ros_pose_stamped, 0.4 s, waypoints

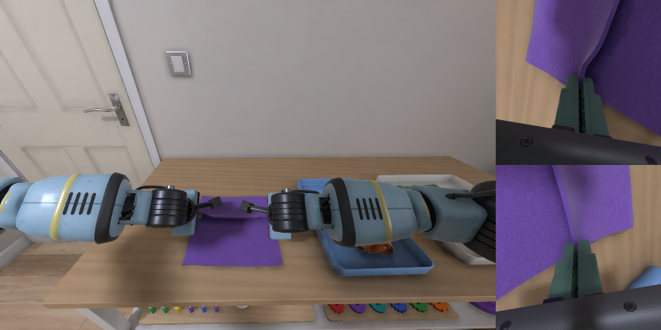R 594 -75 790, 62 3 -78, 78 1 62, 2. L 606 160 788, 62 -1 -78, -78 -1 -62, 3. Base. Head 0 32. Camera 242 0 1201, 85 0 -53, 0 -100 0
right_pose: {position: {x: 0.5942, y: -0.0751, z: 0.7903}, orientation: {x: 0.661, y: 0.675, z: 0.240, w: 0.226}}
right_gripper: {position: 0.0025}
left_pose: {position: {x: 0.6063, y: 0.1599, z: 0.7880}, orientation: {x: -0.671, y: 0.664, z: -0.237, w: 0.229}}
left_gripper: {position: 0.0025}
base: {forward: 0.0000, left: 0.0000, turn_left: 0.000}
head: {pan: 0.000, tilt: 0.559}

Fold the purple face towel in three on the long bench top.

right_pose: {position: {x: 0.5862, y: -0.0751, z: 0.7863}, orientation: {x: 0.658, y: 0.671, z: 0.248, w: 0.234}}
right_gripper: {position: 0.0000}
left_pose: {position: {x: 0.5983, y: 0.1599, z: 0.7840}, orientation: {x: -0.668, y: 0.662, z: -0.245, w: 0.237}}
left_gripper: {position: 0.0000}
base: {forward: 0.0000, left: 0.0002, turn_left: 0.000}
